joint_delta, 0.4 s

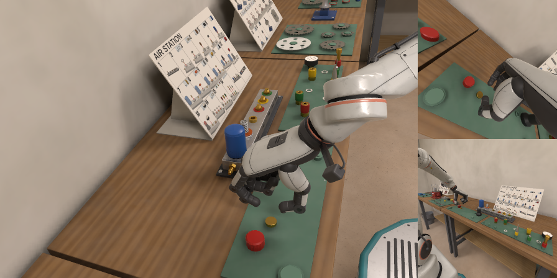R joints -41 2 107 -48 54 44, 532 319 48, 0 -1 -100, 100 1 0, 21, tips 24 37 155, 24 96 157, 9 62 105, -14 57 94, -31 56 85. Torso joints 249. Base. Camera 396 801 598, 38 -72 -58, -92 -37 -13

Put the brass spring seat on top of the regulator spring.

R503507526500459534501t500500500i500500499m500500500l500499499 B500500500
